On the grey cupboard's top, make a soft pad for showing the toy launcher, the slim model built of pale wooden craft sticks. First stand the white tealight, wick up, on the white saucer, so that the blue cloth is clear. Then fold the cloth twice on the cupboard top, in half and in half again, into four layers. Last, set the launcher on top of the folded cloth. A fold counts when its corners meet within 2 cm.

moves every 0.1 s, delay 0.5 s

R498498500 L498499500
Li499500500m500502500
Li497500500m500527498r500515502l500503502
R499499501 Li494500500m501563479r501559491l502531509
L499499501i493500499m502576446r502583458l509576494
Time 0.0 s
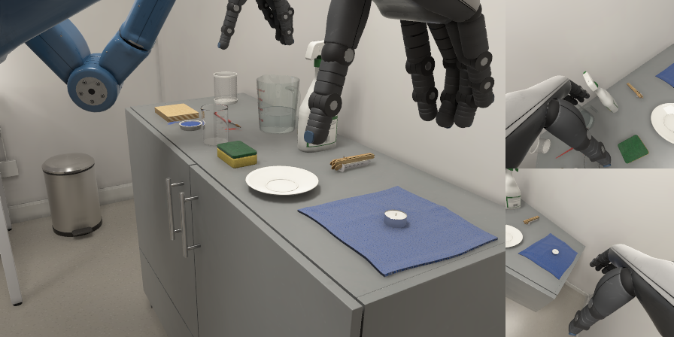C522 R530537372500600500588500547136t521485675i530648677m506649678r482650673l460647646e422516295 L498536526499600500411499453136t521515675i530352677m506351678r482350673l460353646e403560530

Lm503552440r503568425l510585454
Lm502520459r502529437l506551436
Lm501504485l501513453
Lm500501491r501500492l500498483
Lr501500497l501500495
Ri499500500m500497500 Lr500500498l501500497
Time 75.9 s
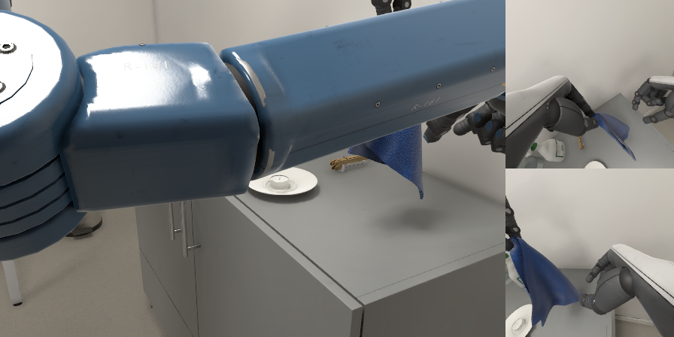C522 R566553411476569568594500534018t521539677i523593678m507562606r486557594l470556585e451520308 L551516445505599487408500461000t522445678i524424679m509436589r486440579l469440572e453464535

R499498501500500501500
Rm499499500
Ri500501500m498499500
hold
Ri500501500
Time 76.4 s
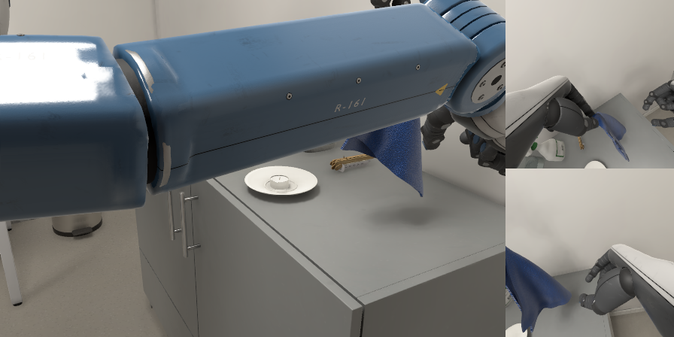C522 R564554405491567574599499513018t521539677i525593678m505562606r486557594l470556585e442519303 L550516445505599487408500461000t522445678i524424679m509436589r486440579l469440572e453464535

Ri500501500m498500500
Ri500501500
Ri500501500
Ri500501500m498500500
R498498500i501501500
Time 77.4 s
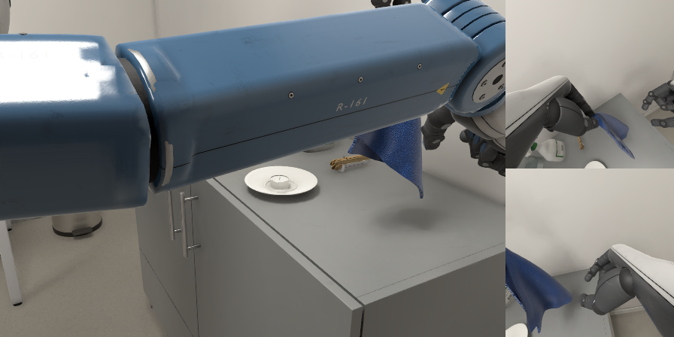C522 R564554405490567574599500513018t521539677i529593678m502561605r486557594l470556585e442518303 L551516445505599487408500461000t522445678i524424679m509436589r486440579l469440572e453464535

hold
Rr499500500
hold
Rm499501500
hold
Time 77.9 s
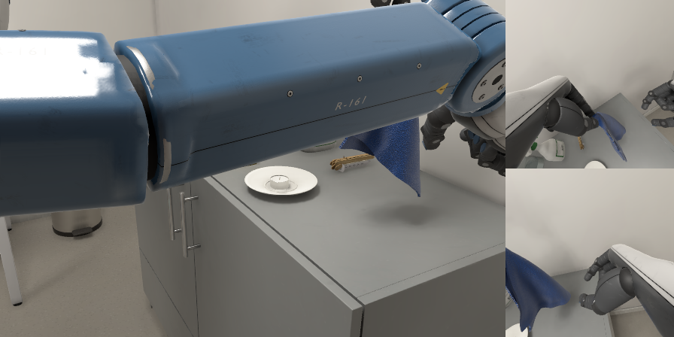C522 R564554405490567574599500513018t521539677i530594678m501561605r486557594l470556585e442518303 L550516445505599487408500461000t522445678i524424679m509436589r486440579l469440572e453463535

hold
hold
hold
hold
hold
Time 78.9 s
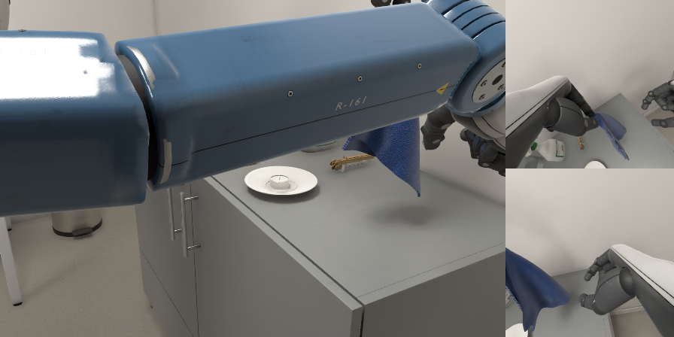C522 R564554405490567574599500513018t521539677i530594678m501561605r485557594l470556585e442518303 L551516445505599487408500461000t522445678i524424679m509436589r486440579l469440572e453463535

Rr499500500
hold
hold
hold
hold
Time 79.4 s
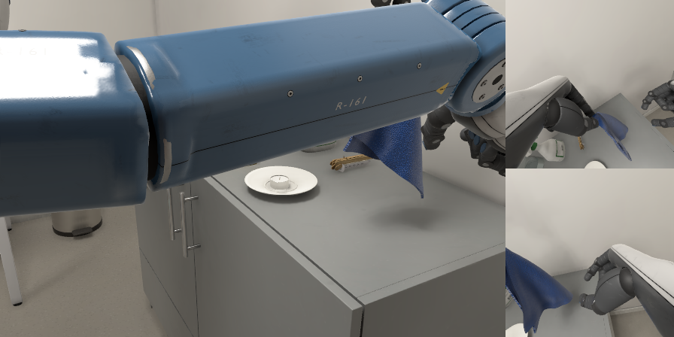C522 R564554405490567574599500513018t521539677i530594678m501561605r485557594l470556585e442518303 L551516445505599487408500461000t522445678i524424679m509436589r486440579l469440572e453463535

hold
hold
hold
hold
hold
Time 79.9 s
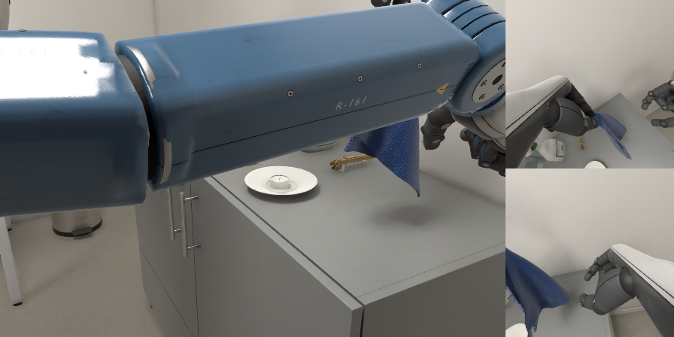C522 R564554405490567574599500513018t521539677i530594678m501562605r484557594l469556585e442518303 L551516445505599487408500461000t522445678i524424679m509436589r486440579l469440572e453463535

hold
hold
hold
hold
hold
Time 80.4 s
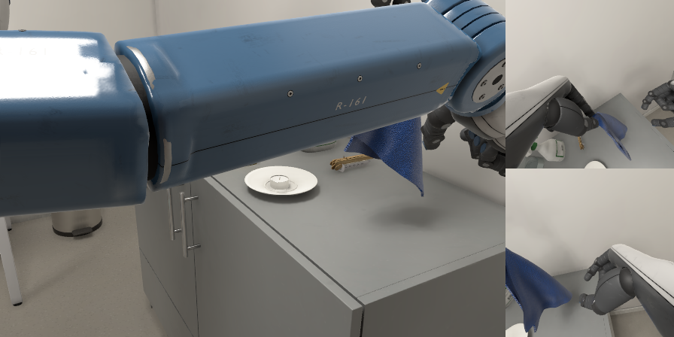C522 R564554405490567574599500513018t521539677i530594678m501562605r484557594l469556585e442518303 L551516445505599487408500461000t522445678i524424679m509436589r486440579l469440572e453463535

hold
hold
hold
hold
hold
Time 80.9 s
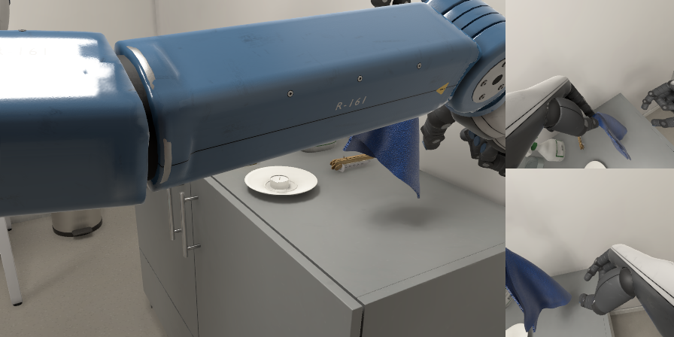C522 R564554405490567574599500513018t521539677i530594678m501562605r484557594l469556585e442518303 L551516445505599487408500461000t522445678i524424679m509436589r486440579l469440572e453463535

hold
hold
hold
hold
hold
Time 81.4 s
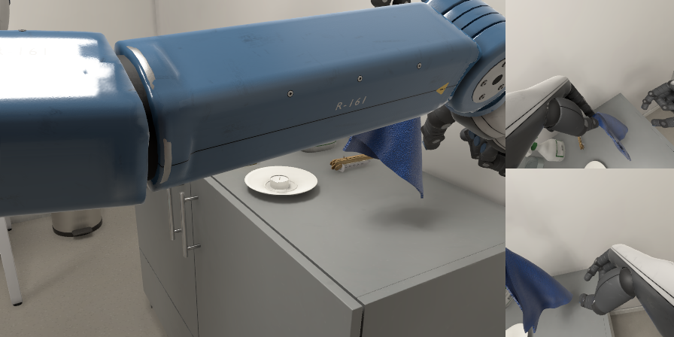C522 R564554405490567574599500513018t521539677i530594678m501562605r484557594l469556585e442518303 L551516445505599487408500461000t522445678i524424679m509436589r486440579l469440572e453463535

hold
Rr501500500
hold
R497499501t500504500i499503500 L498499501500499500500
R493499501501502499500i499500500 L498499501500496500500
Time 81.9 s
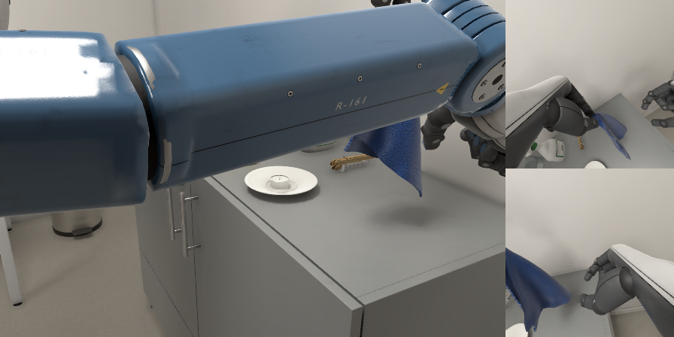C522 R564554405490567574599500513018t521539677i530594678m501562605r485557594l469556585e442518303 L551516445505599487408500461000t522445678i524424679m509436589r486440579l469440572e453463535

R489499502502505499500 L498499500500494500500
R487499502503506500500i499495500 L498498500500493500500
R487499502503505500500t500503499i499502499 L498498500500493500500
R488500502502505500500t500500499i499504500 L498498500500493500500
R488500503502505500500i499500500 L498499500500493500500
R488500503503505500500t500499500i499495500 L498499501501493500500
R488499502503505500500i499493500 L498499501501492500500
R488499503503505500500t500499500i499499499 L498499500500493500500
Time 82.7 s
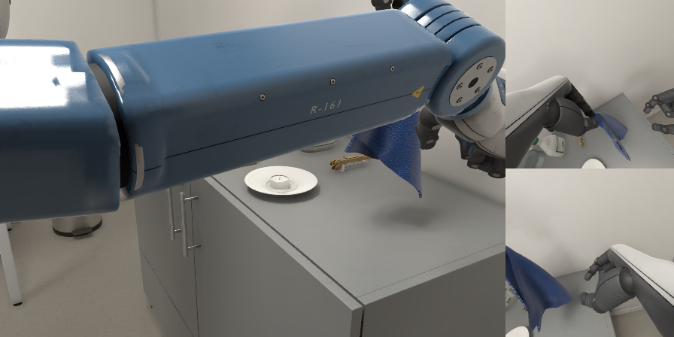C522 R561554406495565576600500507015t521543677i530595679m501561605r485557594l470556585e436520301 L551516445506599487411499454000t522445678i524424679m509436589r486440579l469440572e453463532

R488499503502505500500t501505499i500498498m500501499r499500498l501500498 L498499499500493500500
R487500503502504499500t501510498i501493498m500500496r499500496l501500496 L498499500500493500500
R487500503502504499500t501513497i501491498m500499495r499500496e487511503 L498498500501492500500
R488500502503505500500m500499495r500501496l501501496e486512505 L498498501500492500500
R488499503503505500500t500504499m500499495r500501496l501501496e494507505 L498499500500493500500e502496486
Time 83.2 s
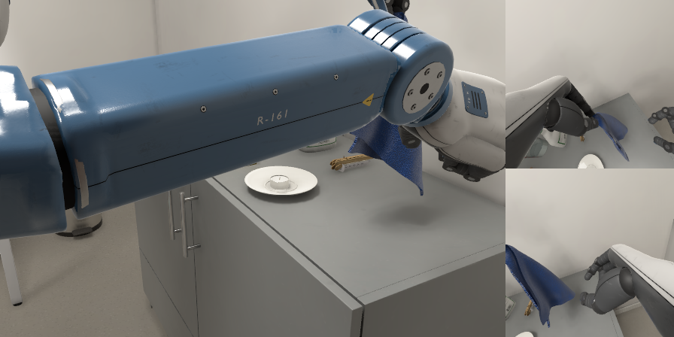C522 R556554407502562579600499498015t521543676i530596679m501561604r485557594l470556585e428524301 L551516445507599489418499443000t522445678i524424679m509436589r486440579l469440572e454463528

R488500503503505500500m500499495r500501496e485516509 L498499501500493500500
R487500503502505500500t500501500i498499500m500500495r500501496l501501497 L498499500501493500500e501491485
R487500503503505500500i497498500m500500495r500501496l500501497e483521513 L498498500501493500500e501489484
R487499503502505500500t499487503i494512502m499502510r500499509l501498508 L498498500501493499500
R487502503502505500500i495509502l501497509 L498499500500493500500
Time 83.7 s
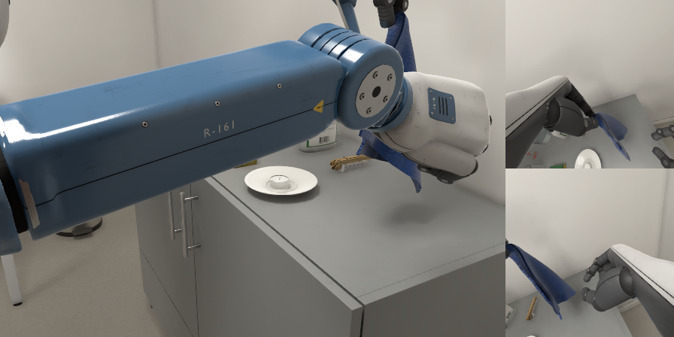C522 R551554408510558581599499489000t523556673i531588676m501561599r484558588l469557580e419530303 L550516445508599489426499433000t522445678i524424679m509436589r486440579l469440572e455462523

R489499503503505499500i496505502 L499498500500493500500
R488501503503504500500i497494500 L499499501500493500500e501497484
R488501503503505500500t500500501i497497499 L498500500500493500500
R487500503502505500500t500506499i498496498m500502502r500501498l501500498 L498498500500493500500
R489498503502504499500t501511497i499491497m500501498r500500496l501501496 L498498501500494500500
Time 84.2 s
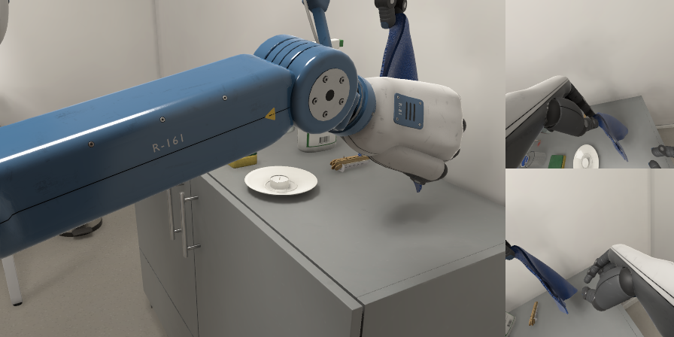C522 R546554409518554582598499479011t522546676i527597678m501560601r485557592l469555583e409541309 L550516445510599491436500423000t522445678i524424679m509436589r486440579l469440572e455459518

Rt501512496i499489497m500500496r500500496l502501496 L498498501500496500500
Ri500491498m500499495r500500496l502501496
R499499500500500500500m500500495r500501496l501501496
Rt500501500m500500496r500501496 L498499500
R498499500i499499500m500501496r500501496l500501497
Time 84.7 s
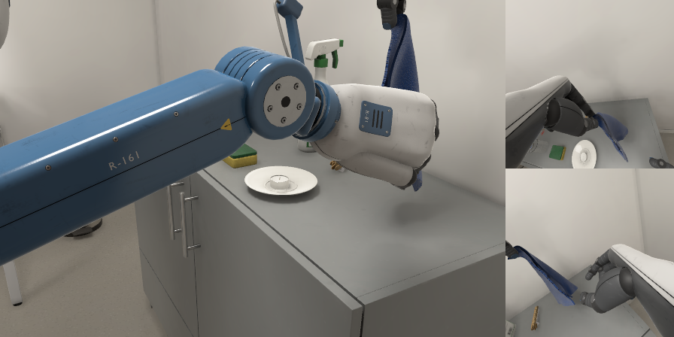C522 R541555410525551582596500471008t522549675i528597677m501560601r485557592l469556583e400550317 L551516445511599492445499416000t522445678i524424679m509436589r486440579l469440572e455458514

Ri499499500r499501496l500501497
Ri499499500m499501497r499501496l500501497
Rt499486504i498509503m499502513r500499510l501497509
Ri498506503
L498499501
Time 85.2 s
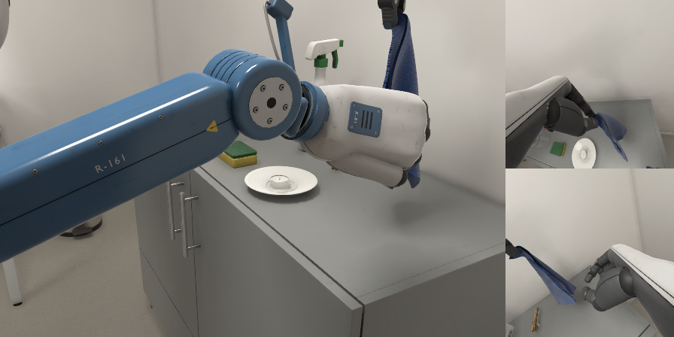C522 R541555410526550583596500470000t522556673i528588675m502560594r485558586l469557578e399550317 L551516445511599492447499415000t522445678i524424679m509436589r486440579l469440572e455458513

Ri498496499
Ri498494499
hold
Ri498491499
Rt500504499i499497499
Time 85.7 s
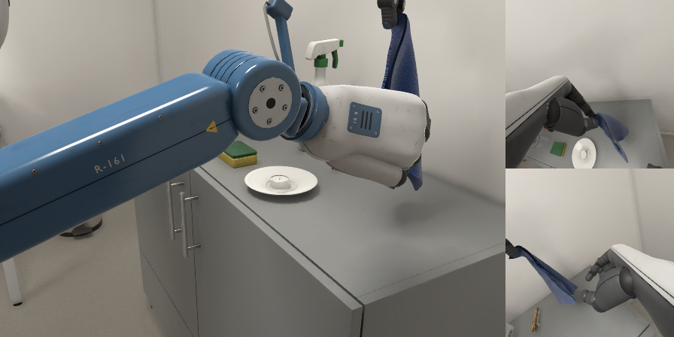C522 R541555410526550583596500471015t521543677i527600679m501559601r485557593l469555585e399550317 L551516445511599492447499415000t522445678i524424679m509436589r486440579l469440572e455458513

Rt501509498i500492498m500502500r499501497l501501497
Rt501513497i500488497m500501498r499500496l502501496
Rt501511497i500487497m500500495r500500496
Rm500500495r500501496l501501496
Rt500502499m500500496r500501496
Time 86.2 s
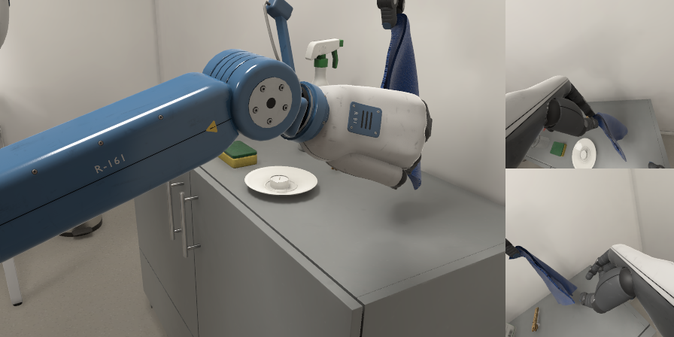C522 R541555410526550583596500471016t521542677i527600679m501559602r485557594l469555585e399550317 L551516445511599492447499415000t522445678i524424679m509436589r486440579l469440572e455458513

Rm500501497r500501496l501501497
Ri500497500m500501497r500501496l501501497
Ri499497500r500501496l501501497
Rt499486503i497509502m499502513r500499509l501498508
Ri497507502r500499510
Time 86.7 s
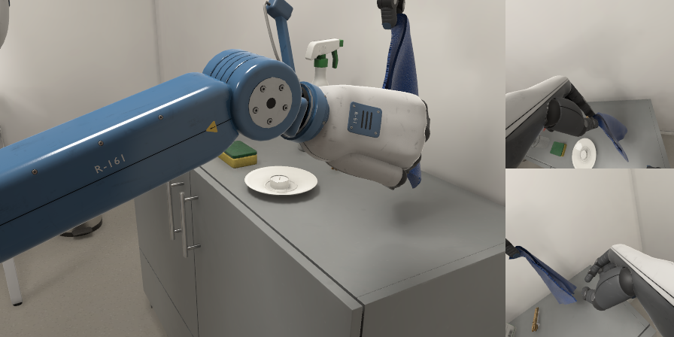C522 R541555410526550583596500470000t523557673i528589676m501559595r484558588l469557579e399550317 L551517445511599492447499415000t522445678i524424679m509436589r486440579l469440572e455458513

Rt499489503m500502511
Ri498497500
Ri498492500l501500500
Rt501505499i499497499m500503502r500500499l501500499
Rt501511497i500491497m500502499r499500496l501500496
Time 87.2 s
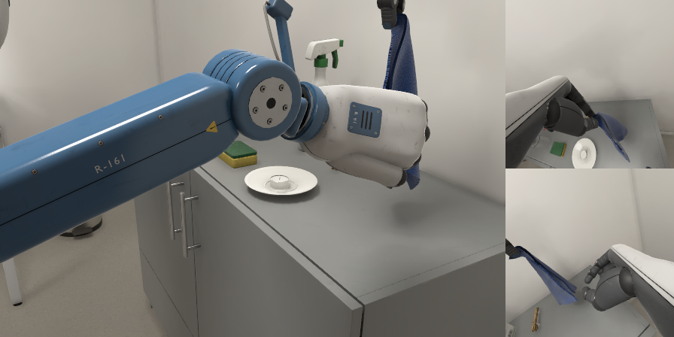C522 R541555410526550583596500470006t522549675i527594677m501560598r485557590l469556581e399550317 L551517445511599492447499415000t522445678i524424679m509436589r486440579l469440572e455458513

Rt501514496i500486496m500501497l502501496
Rt501509497i500489497m500500495r500500496l502501496
Rm500500495r500501496l501501496
Rt500501500m500500496r500501496
Rm500501497r500501496l500501497
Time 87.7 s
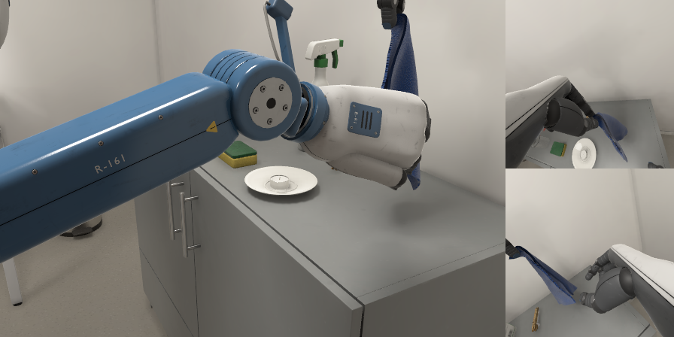C522 R541555410526550583596500470009t522548676i527597678m501560601r484557593l469556583e399550317 L551517445511599492447499415000t522445678i524424679m509436589r486440579l469440572e455458513

Rm500501497r500501496l501501497
Ri499499500m500501498r500501496l501501497
Rm500502498r499501496l501501497
Ri499499500r499501496l500501497
Rt499486503i498512503m499501502r500500501l501499501
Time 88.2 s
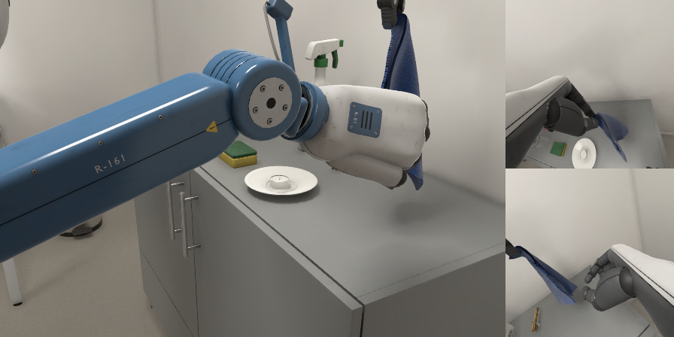C522 R541555410526550583596500470000t523557673i528586675m501559594r484558586l469557578e399550317 L551517445511599492447499415000t522445678i524424679m509436589r486440579l469440572e455458513

Ri498509503m499500515r500498513l502496511
Ri498504502
Ri499499500r500500508l501499507
Ri498493499
Ri498494499
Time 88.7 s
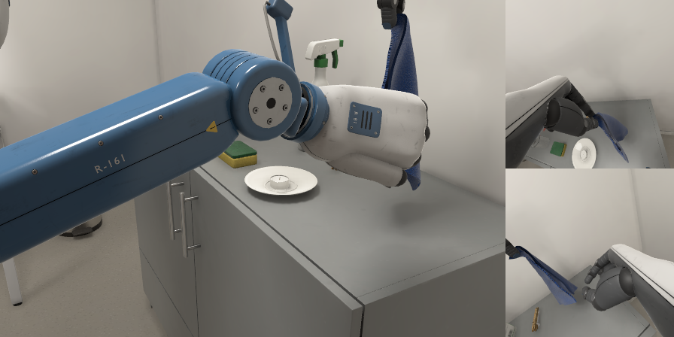C522 R541555410526550583596500470000t522556673i527586675m502562590r484559581l468559573e399550317 L551517445511599492447499415000t522445678i524424679m509436589r486440579l469440572e455458513

Ri498490499
Rt500503500i499496499m500503503r500500499
Rt501508498i500491497m500503500r500501496l501501497
Rt501512497i500487497m500501498r500500496l502501496
Ri500488497m500500496r500500496
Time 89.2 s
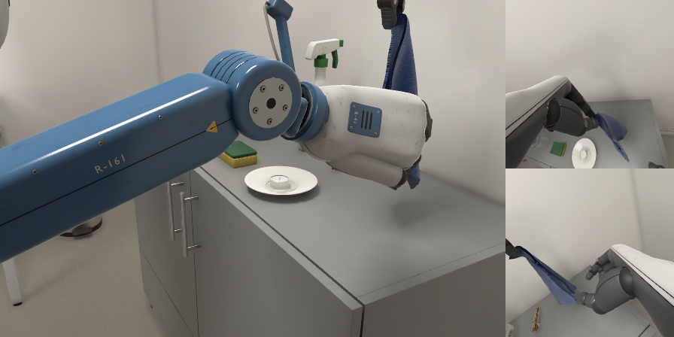C522 R541555410526550583596500471016t521543676i526600679m501559601r484557594l469555584e399550317 L551517445511599492447499415000t522445678i524424679m509436589r486440579l469440572e455458513

Rm501500496r500501496l501501496
Rm501500496r500501496
Rt500501500m500501497r500501496l501501497
Rt500502500i500497500m500501497r499501496l501501497
Ri499498500r499501496l500501497
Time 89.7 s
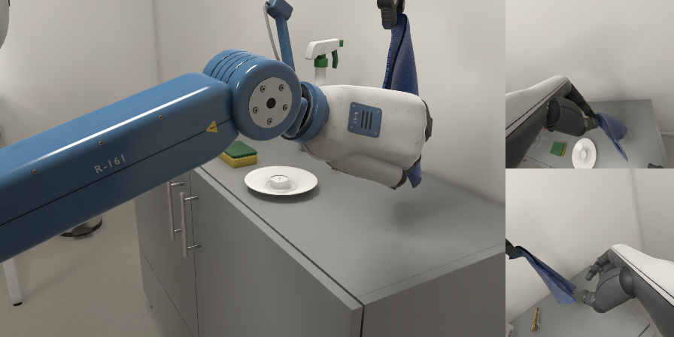C522 R541555410526550583596500470003t522552674i527594677m501559598r484557590l470556581e399550317 L551517445511599492447499415000t522445678i524424679m509436589r486440579l469440572e455458513

Ri499497500m500502498r499501496l500501497
Ri499497500r500501496l500501497
Rm500502499r500502497
Rt499486503i498508502m499501515r500498513l502496511
Rt499484503i499506502m498500514r500498510l501497508
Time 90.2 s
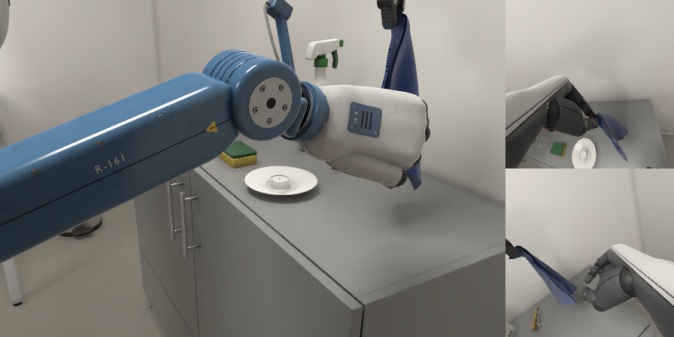C522 R541555410526550583596500470000t523556673i527587675m502560592r484559584l469558576e399550317 L551517445511599492447499415000t522445678i524424679m509436589r486440579l469440572e455458513

Rm499502509
Rm499501504r500500503l500500502
Ri498496500m499502505r500500503
Rm500501504l501500502
Ri499495499m500502504l501500502
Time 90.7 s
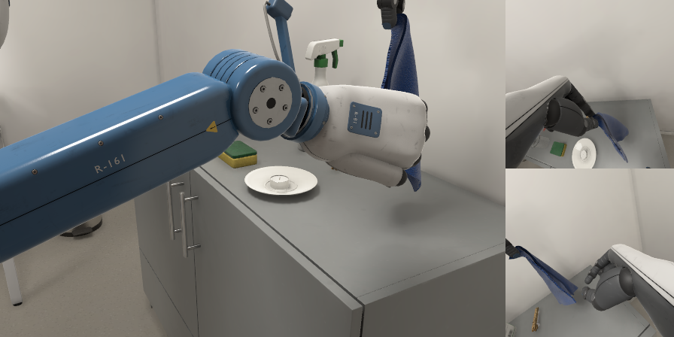C522 R541555410526550583596500471010t522546676i526596678m501559599r484557590l469556581e399550317 L551517445511599492447499415000t522445678i524424679m509436589r486440579l469440572e455458513

Rm500501503r500500501
Rm500503504l501499501
Rm500502502
Rm500503503
Rm500502502l501500500
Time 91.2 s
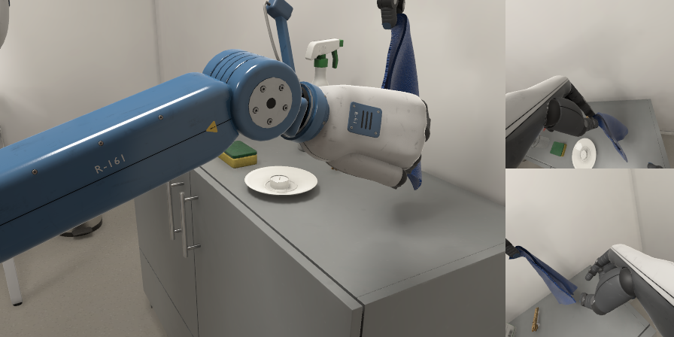C522 R541555410526550583596500470016t521541676i527598679m501558601r484557593l469556583e399550317 L551517445511599492447499415000t522445678i524424679m509436589r486440579l469440572e455458513

Rm499503503
R498498504m500502502
R498497510m500503503
R498497515i499496499m500502502
R498497517m500503504 L498498501
R498497517m500502502
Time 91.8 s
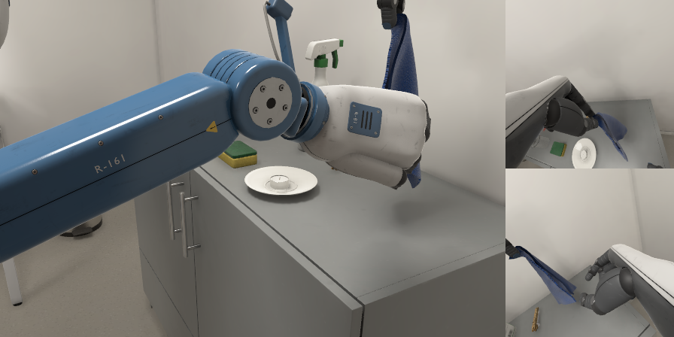C522 R541555410526550583596500470016t521540676i527597679m500558601r484557594l469555585e399550317 L551517445511599492447499415000t522445678i524424679m509436589r486440579l469440572e455458513

R498497517i499496500m500502503r499500500
R499500516
R500503515r501500500
R502506514m500502502r501500500
R502505513i500494499
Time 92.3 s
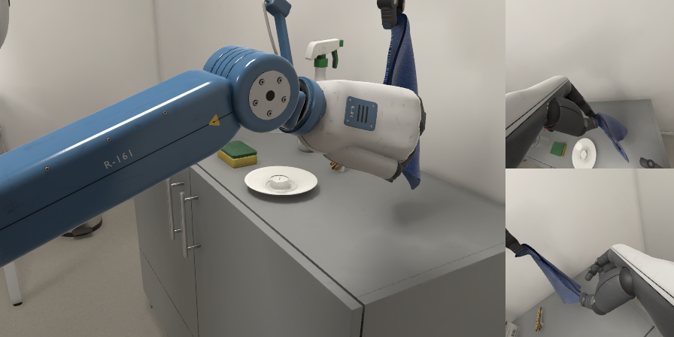C522 R541554417526550583596500470016t521540676i528597678m501559602r484557594l469555585e401555322 L551516445511599492447499415000t522445678i524424679m509436589r486440579l469440572e455458513

R501504509r499500500
R500501504m500501502
hold
hold
Rm500503503
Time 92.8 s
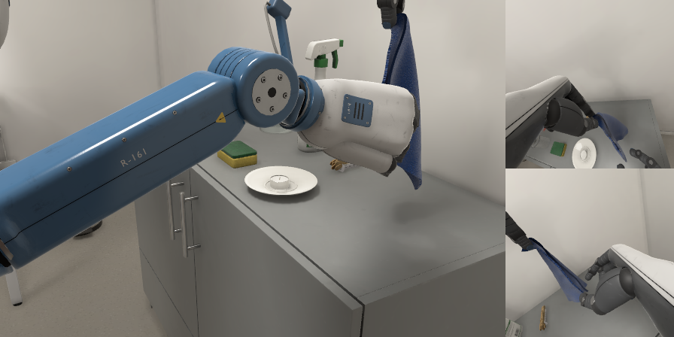C522 R542556424526550583596500471017t521540676i528598679m501559602r484557594l469555585e404559328 L551516445511599492447499415000t522445678i524424679m509436589r486440579l469440572e455458513

Rm500502502
Rm500503503
Rm500501502
hold
Rm500502503
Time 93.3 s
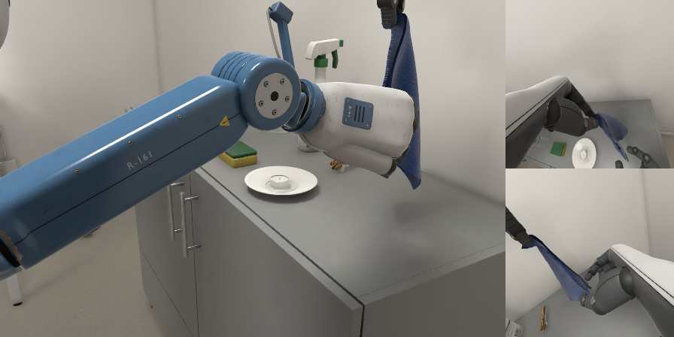C522 R542557425526550583596500470016t521540676i529596679m500559602r484557594l469555585e404560329 L551516445511599492447499415000t522445678i524424679m509436589r486440579l469440572e455458513

hold
hold
Rm500501502
Rm500502502
Rm500502503
hold
Rm500501502
Rm500502502
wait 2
Rm500501502
hold
Rm500502503
hold
Rm500502502
Ri500496499
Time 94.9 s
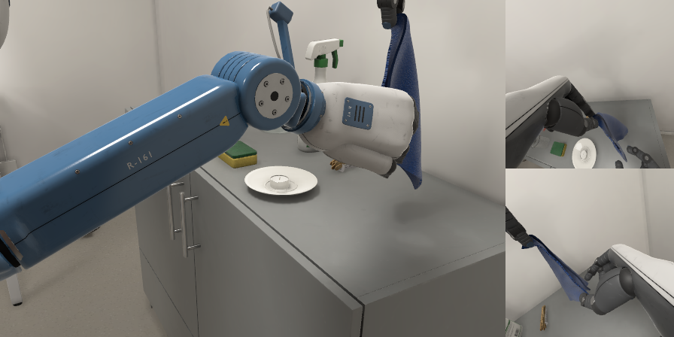C522 R542557425526550583596500470016t521540676i529596679m500559602r484557594l469555585e404560329 L551516445511599492447499415000t522445678i524424679m509436589r486440579l469440572e455458513

Rm500502503
Ri500497500
Ri499497500m501501501r499500500
Rm501502502
hold
hold
Rm500501501
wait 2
Rm500501502
hold
Rm500502503
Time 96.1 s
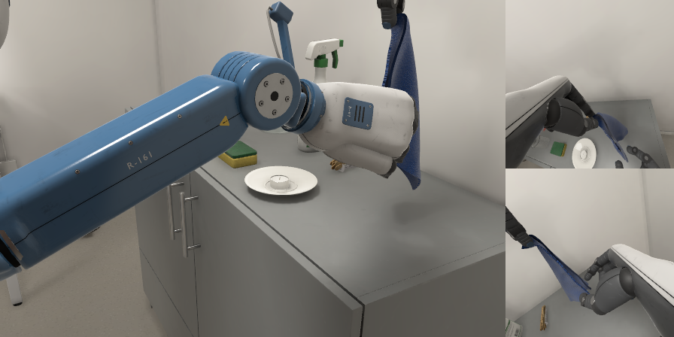C522 R542557425526550583596500470016t521540676i530596679m501559602r483557594l469555585e404560329 L551516445511599492447499415000t522445678i524424679m509436589r486440579l469440572e455458513

Rm500502502r501500500l501500500
hold
Rm500501501
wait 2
Rm500502502
hold
Rm500501501
hold
Rr499500500
hold
Rm500501502
Rm500502503
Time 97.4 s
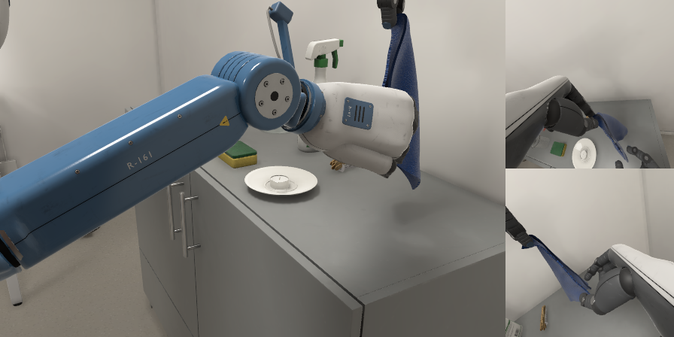C522 R542557425526550583596500470016t521540676i530595679m500559602r484557594l469555585e404560329 L551516445511599492447499415000t522445678i524424679m509436589r486440579l469440572e455458513

hold
Rm500501501
hold
hold
Rm500502502
Rm500501501
Rm500501502
Rm500502502r500500499
Rm500501501
Rm500502502
Rm500501501
Rm500501502
Rm500502502
Rm500501502
Rm500502502
Rm500501501
hold
hold
Rm500501502
Rr501500500
Rm500502503
hold
Rm500501501
Rm500501501r499500500
Rm500502502
Rm500501501l501500500
hold
Ri500497499
hold
Ri500497500
Ri499498500
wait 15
Rm501501501
hold
Ri499498500
Rm500501502
Ri499498500
hold
hold
R500499503
R502500507
R502500507
hold
hold
hold
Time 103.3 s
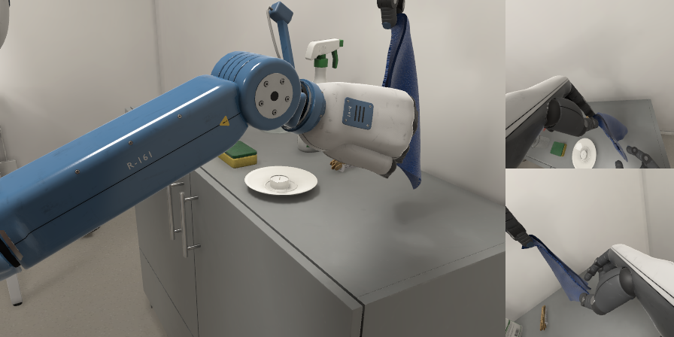C522 R542557425526550583596500470015t521540676i530595679m501559603r483557594l469555585e404560329 L551516445511599492447499415000t522445678i524424679m509436589r486440579l469440572e455458513

hold
hold
Rt500502500i497500499m501503503
Rt500504500i497497499
Ri498493499
